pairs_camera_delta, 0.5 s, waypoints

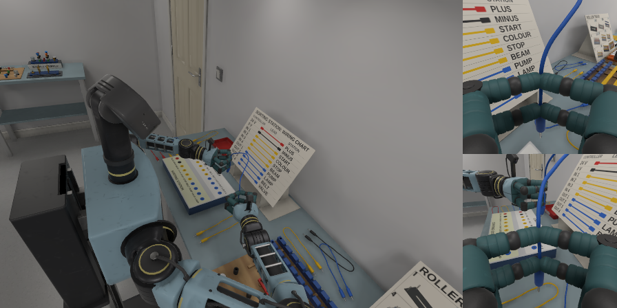R 25 147 890, -23 -52 82, 97 -6 24, 0, tips 19 -5 108, 19 4 109, -19 6 108, -19 -6 108. L 7 42 1037, 94 30 -14, -28 53 -80, 0, tips 19 5 108, 19 -5 109, -19 -6 107, -19 7 107. Base. Camera 862, 9 -81 -58

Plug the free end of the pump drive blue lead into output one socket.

R: position x=+1 y=+0 z=-1 rotation rx=+0.2 ry=-0.1 rz=-0.3 thumb thumb_x=+0 thumb_y=+6 thumb_z=-4 index index_x=+0 index_y=-10 index_z=-8 middle middle_x=+0 middle_y=-8 middle_z=-7 ring ring_x=+0 ring_y=+9 ring_z=-7 | L: position x=-1 y=-2 z=+0 rotation rx=+0.0 ry=+0.1 rz=-0.3 thumb thumb_x=+0 thumb_y=-6 thumb_z=-4 index index_x=+0 index_y=+10 index_z=-8 middle middle_x=+0 middle_y=+7 middle_z=-6 ring ring_x=+0 ring_y=-8 ring_z=-6
